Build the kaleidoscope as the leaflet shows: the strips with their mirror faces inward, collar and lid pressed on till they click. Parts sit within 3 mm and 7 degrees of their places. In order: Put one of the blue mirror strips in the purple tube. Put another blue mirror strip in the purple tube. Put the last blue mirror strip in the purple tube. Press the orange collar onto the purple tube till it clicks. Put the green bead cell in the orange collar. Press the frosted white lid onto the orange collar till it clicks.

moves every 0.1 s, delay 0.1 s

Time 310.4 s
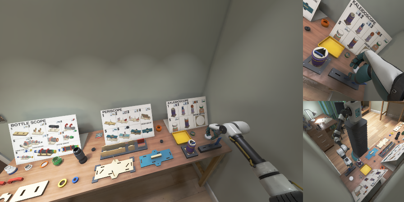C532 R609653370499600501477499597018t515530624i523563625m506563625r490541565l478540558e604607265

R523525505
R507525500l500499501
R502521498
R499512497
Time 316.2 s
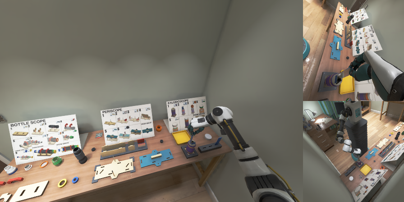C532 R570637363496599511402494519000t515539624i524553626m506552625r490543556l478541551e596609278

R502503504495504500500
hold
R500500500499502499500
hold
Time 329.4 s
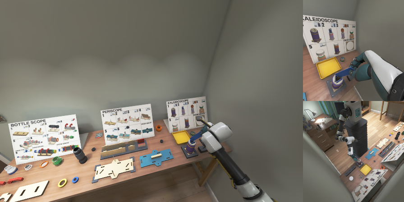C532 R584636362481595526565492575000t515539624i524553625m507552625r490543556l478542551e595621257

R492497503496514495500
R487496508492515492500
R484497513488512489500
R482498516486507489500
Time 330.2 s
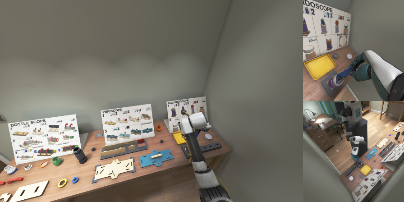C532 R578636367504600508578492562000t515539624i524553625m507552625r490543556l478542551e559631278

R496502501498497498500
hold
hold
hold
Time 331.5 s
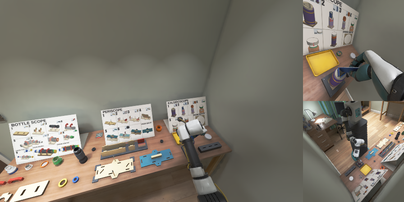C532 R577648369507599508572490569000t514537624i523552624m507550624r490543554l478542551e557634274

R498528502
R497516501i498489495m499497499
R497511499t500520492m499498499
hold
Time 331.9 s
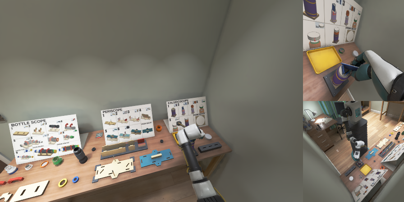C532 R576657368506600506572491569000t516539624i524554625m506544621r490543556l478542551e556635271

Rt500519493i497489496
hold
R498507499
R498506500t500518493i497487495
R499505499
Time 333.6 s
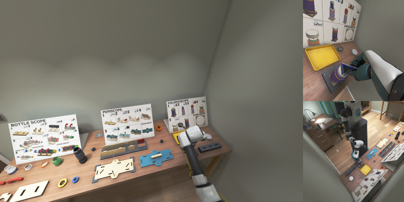C532 R578657364506600506572492569000t517539624i525554625m505543620r490543556l478542551e558636267

hold
hold
hold
hold
R499490499
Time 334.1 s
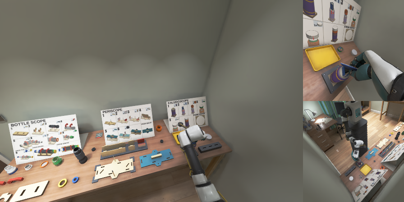C532 R578656364506600506572492569000t517539624i525554625m505543620r490543556l478542551e558636268

R499482500
R499479504500499500500
R500484508499497500500t498518493
R505489516496491500500
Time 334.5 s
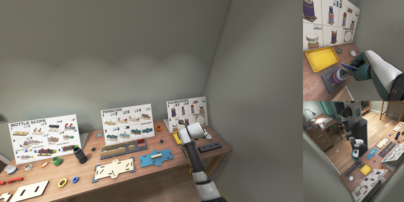C532 R578650366506600506571492570000t517539624i525554625m505543620r490543556l478542551e559634271

R512494523493484499500
R523500527491477498500
R532506525490473498500
R539510519490472497500
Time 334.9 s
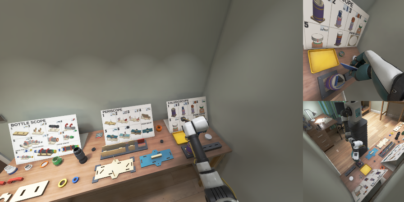C532 R584650373507600497555498584000t516539624i525554625m505543620r490543556l478542551e564630277

R541511513491473496500
R541513508492475495500
R540514505492476495500
R540518502493476494500
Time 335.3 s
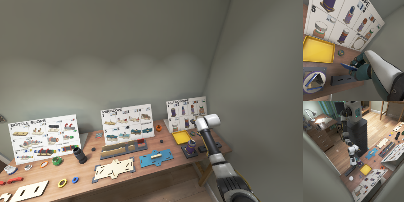C532 R599655378514598488523508597000t516539624i525554625m505543620r490543556l478542551e575622282

R539520499493475494500
R538524495494474493500
R536525491494474492500
R529526486495478492500
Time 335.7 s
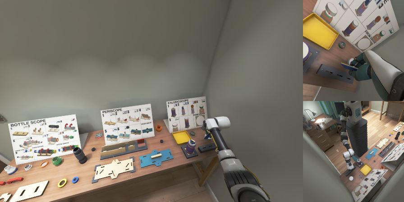C532 R614664378526595485492517598000t516539624i525554625m505543620r490543556l478542551e582616285

R521524483497483494500
R510521487498490497500
R504515493
R499507499500499499500
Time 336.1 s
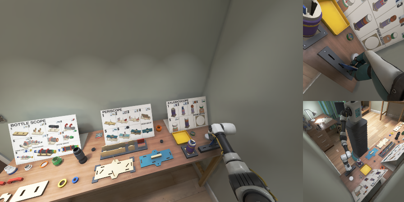C532 R622673373535593487474523594000t516539624i525554625m505543620r490543556l478542551e585616283

hold
hold
R499498498
hold
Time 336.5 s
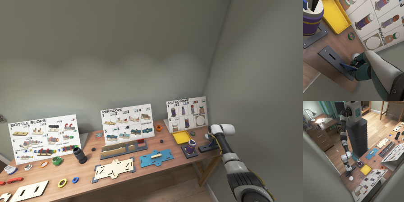C532 R622674373536593487474523594000t516539624i525554625m505543620r490543556l478542551e584616283

hold
R499499500497500499500
R497501502491500498500
R495502504488500498500
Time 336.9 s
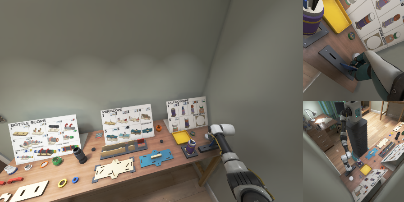C532 R622675373536592485474525593000t516539624i525554625m505543620r490543556l478542551e584616284

R495501503
R497500501
R500500499
R500499499500500499500
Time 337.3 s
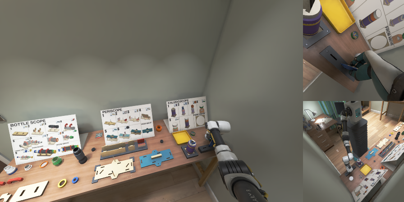C532 R621676374538590477475534591000t516539624i525554625m505543620r490543556l478542551e579612292

R500500499
hold
R499499500
R499500499
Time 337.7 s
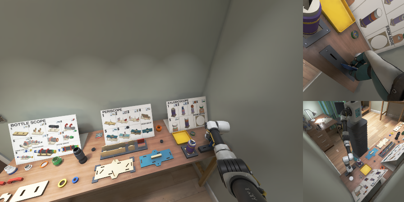C532 R621677374538589476475534590000t516539625i525554625m505543620r490543556l478542551e578611294

R500500499
R499497498
hold
hold
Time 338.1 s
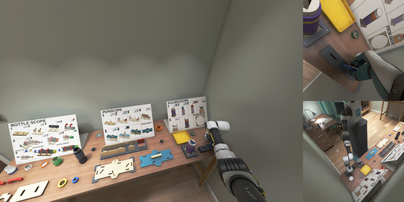C532 R622677375538589476475534590000t516538625i525553625m505543620r490543556l478542551e577611294

R499498499
hold
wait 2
R499498498502500501500
R499498497504500501500
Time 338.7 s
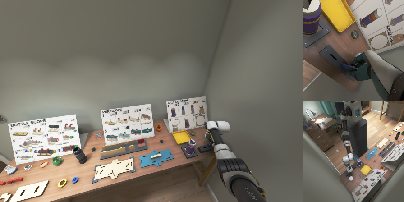C532 R622677375538589476475535590000t516538625i525553625m505543620r490543556l478542551e577611294

R500499496505500501500
R499499496505500500500
R499499496506500499500
R499499496506500499500
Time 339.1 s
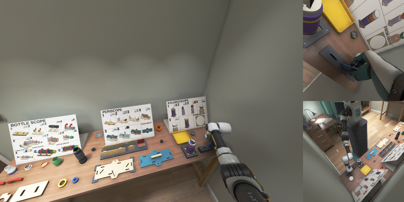C532 R622677374537591481475530592000t516538625i525553625m505543620r490543556l478542551e580614290

R499500496506500498500
R499498499500500500500
R499499500
hold
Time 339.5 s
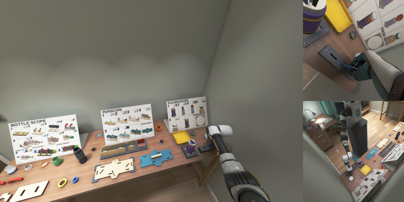C532 R622677374539591487475524594000t516538625i525553625m505543620r490543556l478542551e582617285

hold
hold
hold
R499499498502500500500
R500498498503500500500
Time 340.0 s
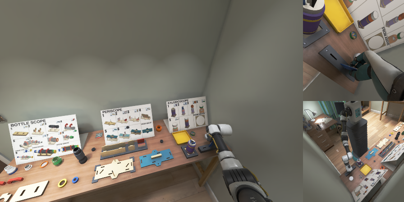C532 R622677374538591485475526593000t516538625i525553625m505543620r490543556l478542551e581616287

R500498497503500500500
R501498498503500500500i496488494
R501499498
R501499498502500499500
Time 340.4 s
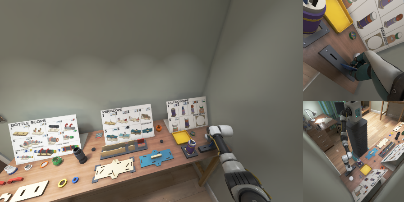C532 R622677374538592488475523594000t516538625i524553625m505543620r490543556l478542551e583617284

hold
hold
R500498499
R500497499
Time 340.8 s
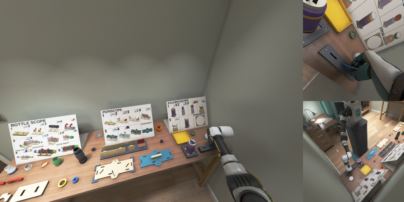C532 R622677373538592489475522594000t515538625i524553625m505543620r490543556l478542551e583617283

R500497499
hold
hold
hold
Rt498517493
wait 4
R500497498
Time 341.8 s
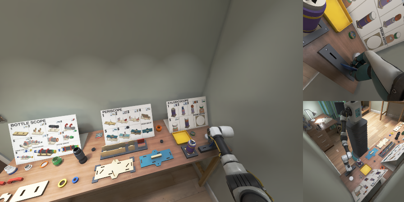C532 R623677373538592489475522594000t515538624i524553625m505543620r490543556l478542551e583617283

hold
hold
R500498498
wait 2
R499498498501500498500
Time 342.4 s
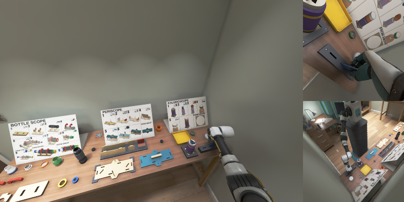C532 R623677373538592489475522594000t515539624i524553625m505543620r490543556l478542551e584617282

R498499498501500497500
R497500498501500495500
R496500498501500494500
R495501498502499493500
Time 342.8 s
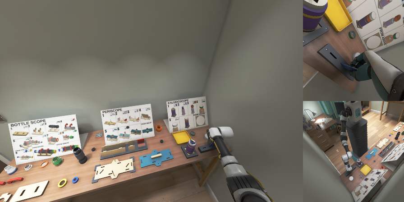C532 R623677373541591490476521595000t515538624i524553625m505543620r490543556l478542551e583618281

R495501499502499493500
R496502499502500493500
R496502498501500494500
R496502498501500495500
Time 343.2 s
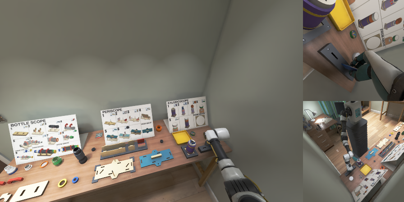C532 R622678373549587492477521595000t515538624i524553624m505543620r490543556l478542551e581621279

R496502499501500495500
R497501499501500496500
R497501498501500496500
R498501498
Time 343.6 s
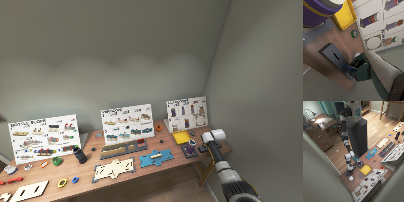C532 R621679373554584493479522595000t515538624i524553624m505543620r490543556l478542551e579623278

R498502498501500498500
hold
hold
R499499499
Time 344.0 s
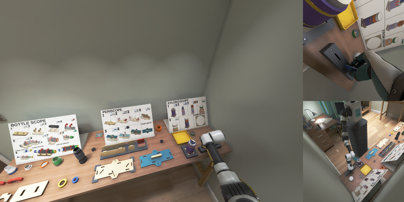C532 R620680373556582494480521596000t515538624i524553624m505543620r490543556l478542551e578624278

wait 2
Rt498513496i498491496
Rt499504499i499497499
Rt500499500i500501500m500501500
Rt500497500i500503500m500504500
Rt500495500i500505500m500506501
Rt499485499i501512500m500520503r500500503l501498502
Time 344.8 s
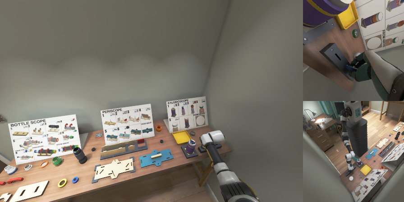C532 R620681373556582494479521596000t516536625i524555625m505545620r490543556l478542551e577624278

Ri500515500m500523504r500499504l500499502
Rt500491500i500511501m501519504r500498507l501498506
Rt500498500r500499504l500499503
Rr500500503l501498504
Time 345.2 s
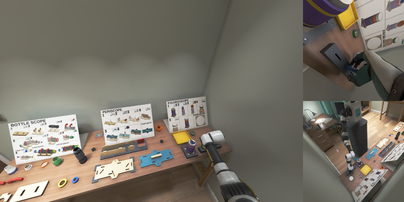C532 R620681373556582494479521595031t515522624i524570625m505568625r490541561l479540555e578624278

Rr500500502l500499503
Rm500501500
R499496500r500500502
R499494500r500500502l500500501
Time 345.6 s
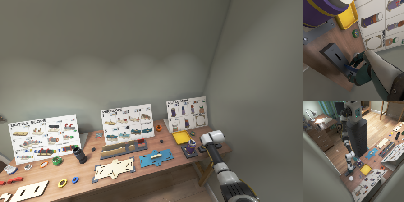C532 R620681373556582494479521596031t515523624i524570626m506569625r490541564l478539558e578624278

R499492501r500499501
Rr500499501
hold
R499497499
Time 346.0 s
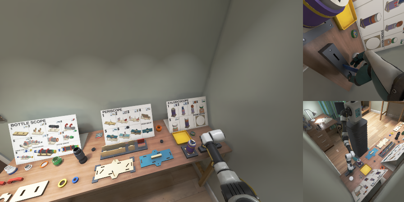C532 R620679373556582494479521596032t515523624i524570626m506570625r490540566l478539559e578624278

hold
hold
R499487499
R499475499
